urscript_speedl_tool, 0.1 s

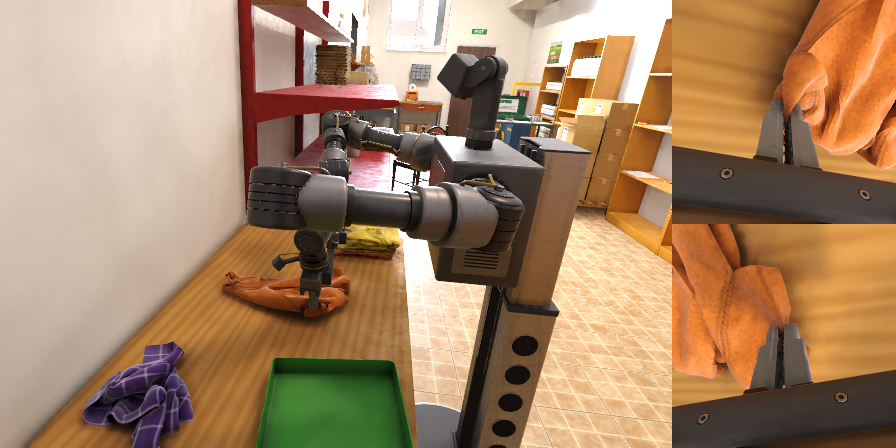R 6 563 1102, -2 99 -15, 12 15 98, 4. L -32 559 884, 2 98 18, 12 -18 98, 4. Base. Camera 1414, 2 36 93, 100 -4 0

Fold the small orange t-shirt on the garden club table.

speedl(in_tool([-0.007, 0.100, -0.017, 0.05, 0.00, 0.01]), a=5) # right
rq_move(255) # right
speedl(in_tool([-0.012, -0.115, -0.008, 0.00, 0.00, 0.00]), a=5) # left
rq_move(253) # left
set_base([0.000, 0.000, 0.00])
